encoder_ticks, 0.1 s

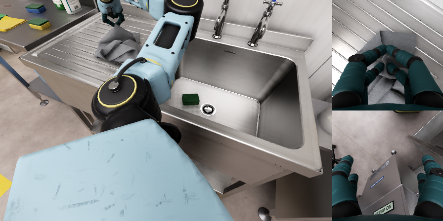R joints 144 54 -126 110 -59 91 136, 418 -241 1033, 0 0 -100, 0 100 0, 112, tips 19 -66 131, 19 66 131, -19 66 131, -19 -66 131. L joints 101 42 74 85 109 74 -139, 110 821 1012, 10 58 -81, 99 -16 0, 0, tips 19 3 132, 19 -7 132, -19 -12 132, -19 6 132. Torso joints 609. Camera 77 71 1300, 20 56 -80, 94 -34 0
3691,2662,615,3295,1376,3086,3596,112,19,-66,131,19,66,131,-19,66,131,-19,-66,131,3201,2523,2894,3014,3293,2893,463,0,19,3,132,19,-7,132,-19,-12,132,-19,6,132,609

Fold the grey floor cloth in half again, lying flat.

3691,2663,615,3295,1376,3086,3596,112,19,-66,131,19,66,131,-19,66,131,-19,-66,131,3198,2478,2908,3123,3322,2905,378,0,19,-11,124,19,16,120,-19,10,121,-19,-16,119,609
